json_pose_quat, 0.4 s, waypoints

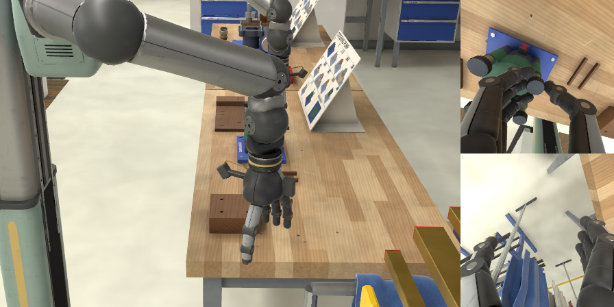R 477 -414 191, 1 3 -100, 43 90 3, 122, tips 0 -71 144, 23 69 147, 0 69 147, -23 69 147. L 551 364 149, 0 0 -100, 31 -95 0, 22, tips 0 18 144, 23 -13 145, 0 -22 147, -23 -12 145. Base. Camera 416 -1407 806, 0 91 -41, 100 1 1
{"right": {"position": [0.477, -0.414, 0.191], "rotation": [0.002, 0.220, 0.975, 0.014], "gripper": 0.122, "thumb": [0.000, -0.071, 0.144], "index": [0.023, 0.069, 0.147], "middle": [0.000, 0.069, 0.147], "ring": [-0.023, 0.069, 0.147]}, "left": {"position": [0.551, 0.364, 0.149], "rotation": [0.000, 0.987, 0.158, 0.000], "gripper": 0.022, "thumb": [0.000, 0.018, 0.144], "index": [0.023, -0.013, 0.145], "middle": [0.000, -0.022, 0.147], "ring": [-0.023, -0.012, 0.145]}, "base": [0.000, 0.000, 0.000]}

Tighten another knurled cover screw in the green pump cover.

{"right": {"position": [0.477, -0.413, 0.191], "thumb": [0.000, -0.070, 0.145]}, "left": {"position": [0.549, 0.365, 0.148], "rotation": [0.000, 0.982, -0.186, -0.001], "gripper": 0.007, "thumb": [0.000, 0.006, 0.140], "index": [0.023, -0.010, 0.144], "middle": [0.000, -0.008, 0.143], "ring": [-0.023, -0.010, 0.144]}}
